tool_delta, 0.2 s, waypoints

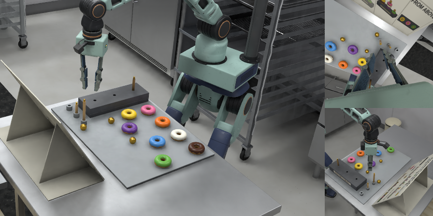R -160 932 1644, 1 100 1, -98 0 18, 30. Base. Camera 1098, 5 52 85, 100 -9 0

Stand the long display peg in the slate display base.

R524513518500501500500 B500500500
